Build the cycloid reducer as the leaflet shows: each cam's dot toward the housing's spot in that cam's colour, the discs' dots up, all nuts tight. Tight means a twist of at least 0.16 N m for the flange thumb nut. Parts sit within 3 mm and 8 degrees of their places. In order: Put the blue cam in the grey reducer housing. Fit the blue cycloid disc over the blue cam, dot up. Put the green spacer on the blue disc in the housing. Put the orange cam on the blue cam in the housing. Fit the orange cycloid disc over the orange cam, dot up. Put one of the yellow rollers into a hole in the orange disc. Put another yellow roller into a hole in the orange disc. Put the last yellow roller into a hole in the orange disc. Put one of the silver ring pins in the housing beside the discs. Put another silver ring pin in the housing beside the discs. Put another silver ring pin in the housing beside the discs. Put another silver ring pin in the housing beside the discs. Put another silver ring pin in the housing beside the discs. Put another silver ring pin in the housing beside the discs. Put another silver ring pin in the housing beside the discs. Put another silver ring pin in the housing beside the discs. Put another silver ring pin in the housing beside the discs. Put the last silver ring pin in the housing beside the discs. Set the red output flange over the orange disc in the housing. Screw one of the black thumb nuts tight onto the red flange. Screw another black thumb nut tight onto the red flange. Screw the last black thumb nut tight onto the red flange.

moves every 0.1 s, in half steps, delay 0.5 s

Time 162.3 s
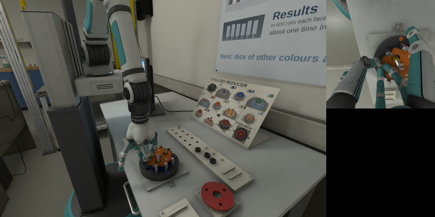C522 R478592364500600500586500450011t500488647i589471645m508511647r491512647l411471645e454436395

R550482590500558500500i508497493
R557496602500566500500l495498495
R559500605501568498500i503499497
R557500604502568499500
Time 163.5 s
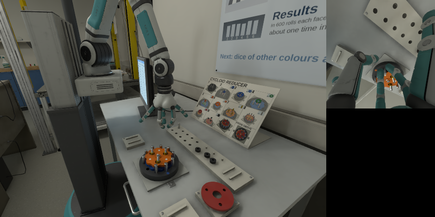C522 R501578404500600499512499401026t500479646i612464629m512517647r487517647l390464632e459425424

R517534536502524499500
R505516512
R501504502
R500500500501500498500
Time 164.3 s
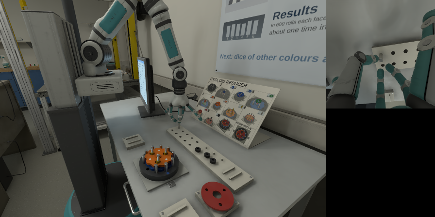C522 R519590437499600500442500418026t500479646i612464629m512517647r487517647l390465632e477435439

R501518498
R498524499t500501501m499498500r501498500
R498520499t500504501m497496500r503496500
R498510499t500504500m497496500r503496500
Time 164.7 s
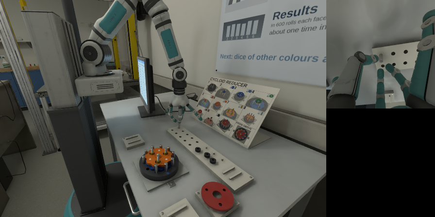C522 R519590437500600500442500418026t500479646i612464629m512517647r487517647l390465632e477435439

R498504499t500506500m497496500r503496500
Rt500506500m497495500r504495500
Rt500505500m497495500
Rt500506500m497495500r504495500
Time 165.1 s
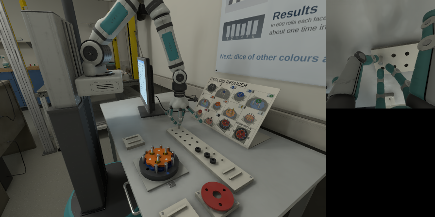C522 R519594437500600500442500418026t500479646i612464629m512517647r487517647l390465632e480437439

Rt500506499m496495499r504495499
Rt500504497m497496497r503496497l497499497
Rt500511492i498501502m492490492r507490492l499499499
R499498498t500519486i495501504m489485487r511485487l502500502
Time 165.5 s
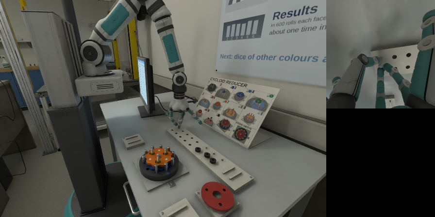C522 R519596437500600500442500418013t500486647i612464629m508511647r491512647l390465632e481439439

Rt500521485i494502505m488484487r512485487l505501504
Rt500521486i494502505l507502505
Ri494502505m489485488l506502505
Rt500520487i494502505l506502505
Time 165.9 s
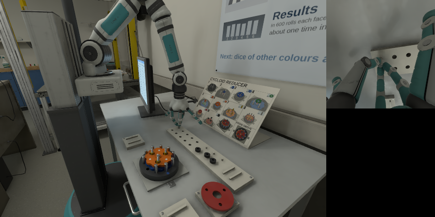C522 R519596437500600500442500418008t500488648i612464629m507509648r493510648l390465632e481438439

R498490499i494502504l506502504
R498478499i494502504l503501502
R497452495i493502504l502501501
R493418488i493502504l503501501
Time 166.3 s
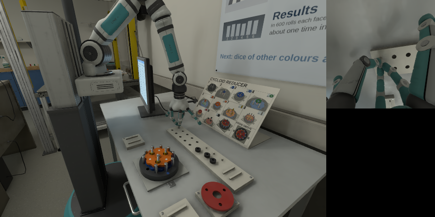C522 R519596437500600500442500418006t500489646i607465633m506508646r493509646l395466636e481438439

R482400466i493502504l503501502
R466404433i495502503l504501502
R454428403i495502503l505502502
R446462384499502502500l503501501
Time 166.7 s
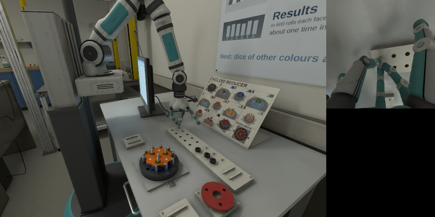C522 R519593437500600500442500418006t500489646i600468639m506508646r493509646l402468641e479437439

R444488375l503501501
R443498373499502502500l503501501
R441500374
R441500374
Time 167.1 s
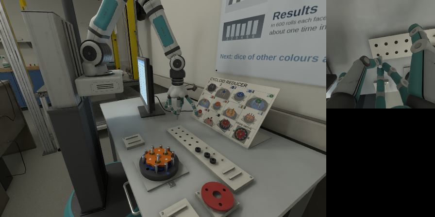C522 R515574429501600500442501418006t500489646i593470643m506508646r493509646l404469642e463424436

R441504374498502501500
R441510374
R443528381
R449552389
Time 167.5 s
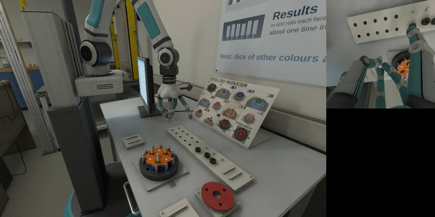C522 R504569402500600501441501419006t500489646i590471645m506508646r493509646l409470644e453421426

R461558415
R474546450
R488526476
R496510493498502499500
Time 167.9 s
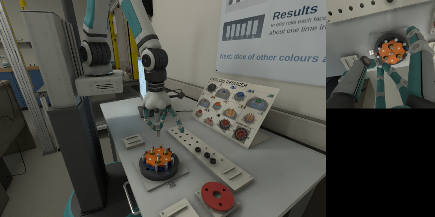C522 R491570375500600501440501420006t500489646i589471645m506508646r493509646l411471645e449423413

hold
hold
hold
hold
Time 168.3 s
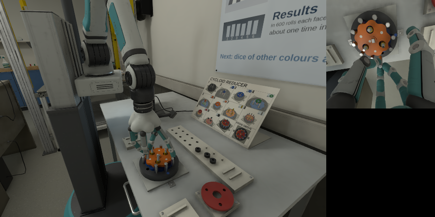C522 R483580356500600501440501420006t500489646i589471645m506508646r493509646l411471645e451431399

hold
R499498502
hold
hold
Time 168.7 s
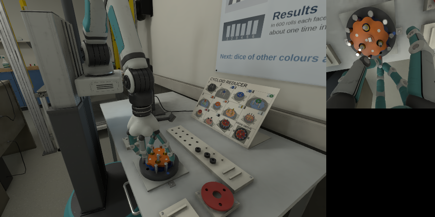C522 R482582355500600500439501420006t500489646i589471645m506508646r493509646l411471645e451432397

R499506502
R500516500
R500524500
R500528500
R501526502
R501518502
R499512502
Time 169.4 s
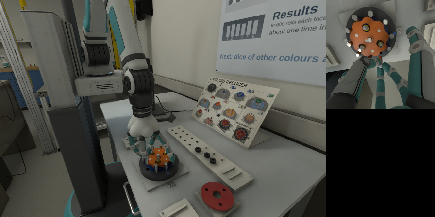C522 R482583355500600500439500420006t500489646i589471645m506508646r493509646l411471645e451432397

R499506502
R499502502
hold
hold
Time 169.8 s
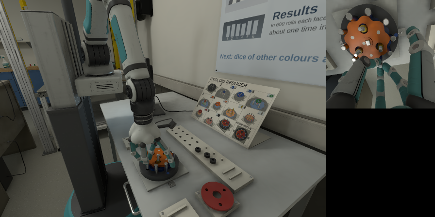C522 R483589355500600501439501420006t500489646i589471645m506508646r493509646l411471645e454436394

R498504501t500516490m491489491r509489492
R498510501t500505497m497496497r503496497
Rt500499500m500501500r500501500
hold
R499498502t500499500m500500499r500500499
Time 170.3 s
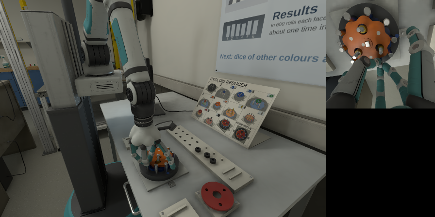C522 R483591355500600500439500420006t500489646i589471645m506508646r493509646l411471645e455437393

R499496502m500500499r500500499
R499484502t500497499i503499499m502503499r498502499l497499499
R500466500t500498500i504499498m502502500r499501500l496499498
R504450499500498500500t500495500i506498497m503504500r497504500l494498497
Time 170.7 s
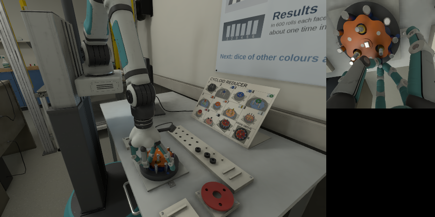C522 R483592355500600500439500420008t500488646i589471645m507509647r493510647l411471645e455438392

R509444496500494500500t500493501i512496492m504506501r496506501l488496493
R519464491500490500500t500490500i513496492m506508500r494508500l487496492
R529486485500486500500t500489500i513496491m507510500r493510500l488496492
R535498485499486502500t500488500i511496492m507510500r493510500l490497492
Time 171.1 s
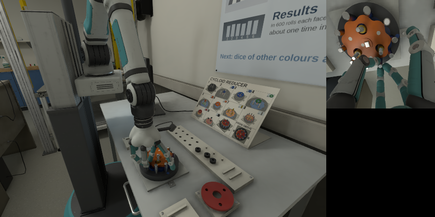C522 R483591355500600500439500420011t500486646i590471645m508510646r492511646l410471644e455437393

R538500483500484500500t500488500i507497494m507510500r493510500l492497494
R536500483500484500500t500488500i505498496m507510500r493510500l494498495
R536498483498484499500t500489500m507510500r493510500
R535498485500484500500t500489500m507511500r493510500
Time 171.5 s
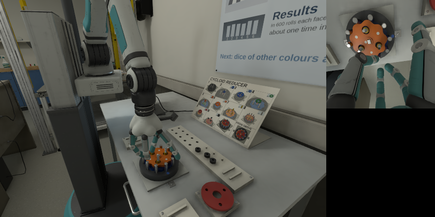C522 R485581354501600500443500418025t500479647i601467639m512516646r488516646l400467639e452432398

R536498483500484500500t500489500i502499498m507510500r493510500
R536498483500484500500t500488500m507510500r493510500
R536498483501484498500t500488500m508510500r493510500
R536498483501484498500t500488500i501500499m508510500r493510500
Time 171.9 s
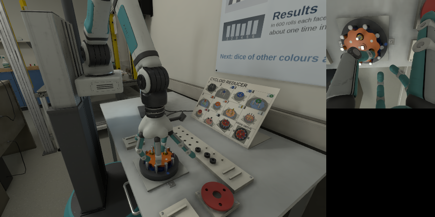C522 R493581350500600500453500412053t500464646i611464631m520527646r480527646l389464630e456435396

R535498485498484499500m506508500r494508500
R535498485498484499500
R534498482500484500500
R534498482500484500500
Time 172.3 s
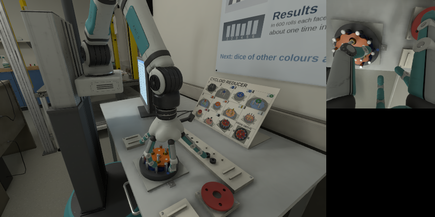C522 R502581346499600500465500406081t500451647i612463630m528539646r472538646l388464630e460439395

R536498483500484500500
R536498483501484498500
R535498485499484498500
R533498484498484499500
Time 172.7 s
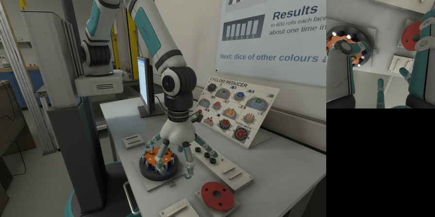C522 R510581342500600500477500403104t500439647i613463629m535548646r465548646l388464629e463443393

R536496483500484500500
R536498483500486500500
R536498483498486499500
R535500485500484500500
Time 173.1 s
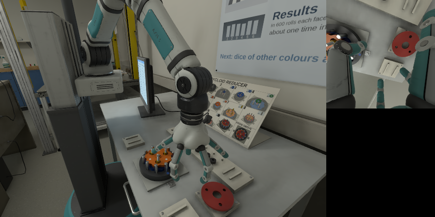C522 R519581338500600500491500400106t500439647i613463629m536549646r464549646l388464629e468449391

R533506484501484498500
R531528484499484498500
R527548484500486500500
R519546491500492500500
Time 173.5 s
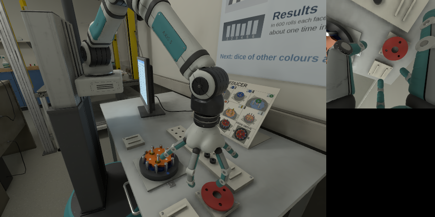C522 R526581334500600500501500400106t500439647i613463629m536549646r464549646l388464629e471453390

R509530496499496498500
R502512501
hold
hold
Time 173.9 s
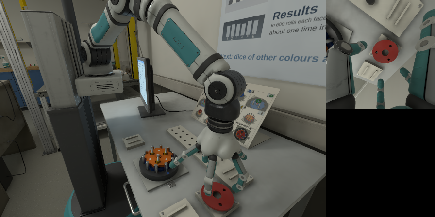C522 R534584330500600500513500401106t500439646i613463629m536549646r464549646l388464629e475461388

hold
hold
hold
hold
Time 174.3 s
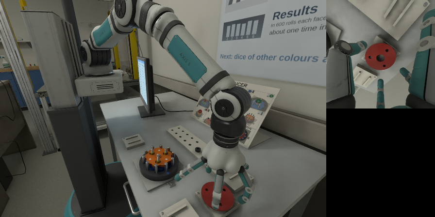C522 R537592329500600500518500402106t500439646i613463629m536549646r464549646l388464629e477469386

hold
R498502501
R496512501
R498526501
R498536501t500502500m499498500r501498500
R498530501t500505500m497496500r503496500
R498516501500500500500
R498506501t500505500m497496500r503496500
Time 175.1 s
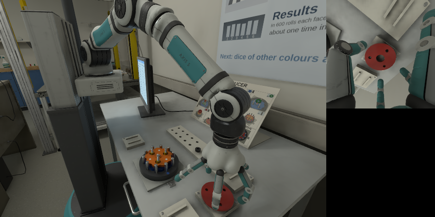C522 R537592329500600500518500402106t500439646i613463629m536549646r464549646l388464629e477469386

Rt500505500m497496500r503496500
Rt500505500m497496500r503496500
Rt500505500m497496500r503496500
Rt500505500m497496500r503496500
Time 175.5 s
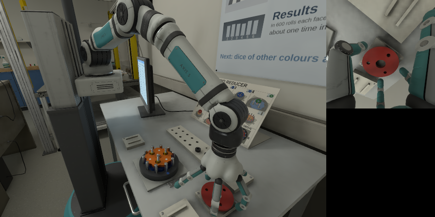C522 R537599329500600500518500402101t500442647i613463629m534547646r466547646l388464629e478473385

Rt500502500m499499500r501499500
Rt500511498i497501503m494492499r506493499l503501503
Rt500519495i494502505m490486497r510486497l506502505
R499488502t500524493i494502505m487482495r513483495
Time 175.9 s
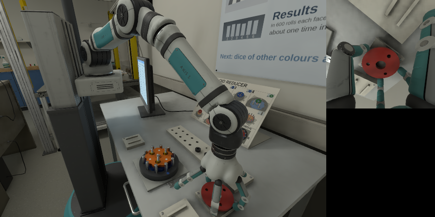C522 R537600329500600500518500402090t500447647i613463629m531543646r469543646l388464629e479474384

R498474501i494502505l506502505
R492446506t500523494i494502505m487481495r513482495l506502505
R481416516i494502505r512482495l506502505
R458414534i494502504l506502504
R431434556i494502504l506502504
R412460574i495502503l505502503
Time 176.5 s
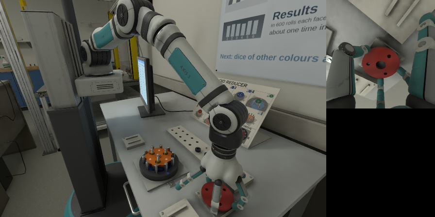C522 R537599329500600500518500402086t500450646i608465633m530542646r470541646l392465634e479474385

R402482581i494502504l506502504
R399496585
R399498585
R404500578
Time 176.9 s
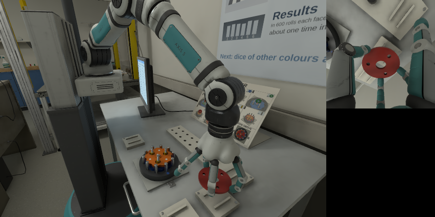C522 R533585333501600500518500402086t500450646i602467639m530542646r470541646l399467639e474459389

R415504570
R438512552
R465520530
R486516513
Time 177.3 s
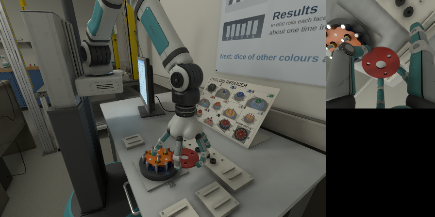C522 R509580352501600500518500402086t500450646i595469643m530542646r470541646l406469643e461437399

hold
hold
hold
hold
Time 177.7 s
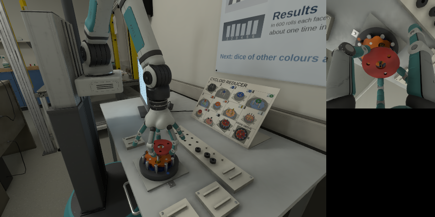C522 R494581364501600500518500402086t500450646i594470644m530542646r470541646l407470644e456432403

hold
R500500500
hold
hold
R500504500
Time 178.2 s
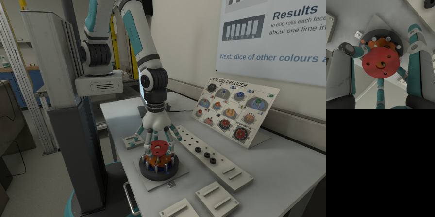C522 R492583366500600500518500402086t500450646i594470644m530542646r470541646l407470644e457432402

R498510501500498500500
R498512501
R498512501
hold
hold
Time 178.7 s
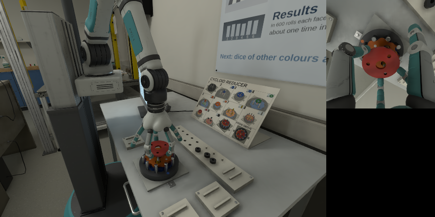C522 R492584366500600500518500402086t500450646i594470644m530542646r470541646l407470644e457432402

R500498500
hold
hold
R498506501
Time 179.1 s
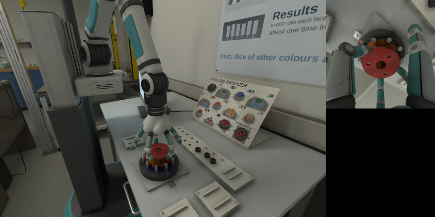C522 R492587366500600500518500402085t500450646i594470644m530542646r470541646l407470644e459434401

R498514501t500518496m491485497r510487497
R499516502t500506499m497495499r503495499
R499514502t500499500m500501500r499500500
R498508501m500501500r499501500
Rm500501500
Rt500500499r500501500
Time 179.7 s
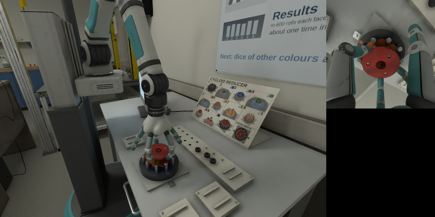C522 R492588366500600500518500402085t500450646i594470644m530542646r470541646l407470644e459435400

R500496500t500498500m502502500r499502500
R500480500t500493500i506498496m504506500r496506500l494498496
R499462502t500491500i510497493m505506500r495506500l490497493
R501454502500498500500t500494500i514495490m503504500r497505500l489496493
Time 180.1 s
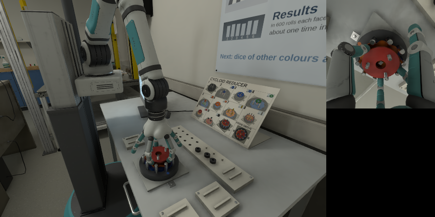C522 R492591366500600500518500402089t500448646i594470644m531543647r469542646l407470644e461437398

R508456500500494500500t500503500i515495488m499498500r502498500l485495488
R521472499500484500500t500509500m495494500r505493500
R535490501500476500500t500512500m493491500r507490500
R543498501500470500500t500512500m493490500r507490500
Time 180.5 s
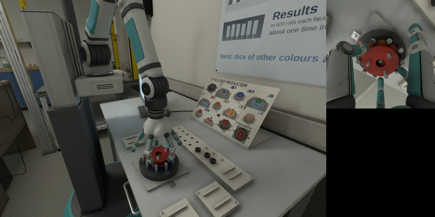C522 R492588366500600500518500402097t500444646i596469642m533546647r467545646l404469642e460436399

R546500500500468500500t500511500m493490500r507490500
R546498500500468500500t500511500m493490500r507490500
R546498500500468500500t500511500m493490500r507490500
R547498502500466500500t500511500m493490500r507490500
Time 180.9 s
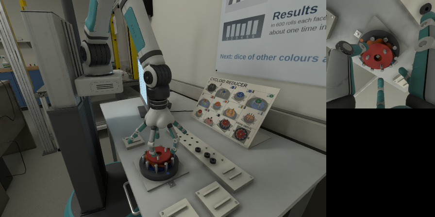C522 R496581366500600500527500404094t500446646i611464631m533545647r468544646l390464631e457431404

R547498502500466500500t500511500m493490500r507491500
R546498500500468500500t500502499m498498499r501498499
R546498500501468498500t500509497i496501503m495493497r505493497l503501503
R545500502501468498500t500501500i501500500m499498500r501498500l499500500
